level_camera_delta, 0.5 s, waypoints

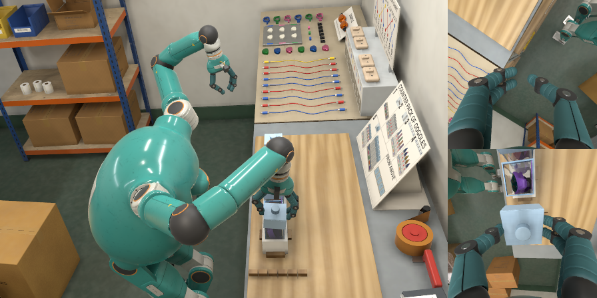R 42 981 977, -8 99 8, 99 9 -11, 57, tips 0 -36 145, 12 38 147, -12 38 146. L -92 952 1642, 18 98 -1, -89 16 -42, 16, tips 0 17 145, 12 -16 146, -12 -16 147. Base. Camera 1220, -6 60 79, 99 11 0

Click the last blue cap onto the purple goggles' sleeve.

R504485551503496501485t500533489i500472493m500472494 L500500500500500500499t500500500i500501500m500500500 B500500500
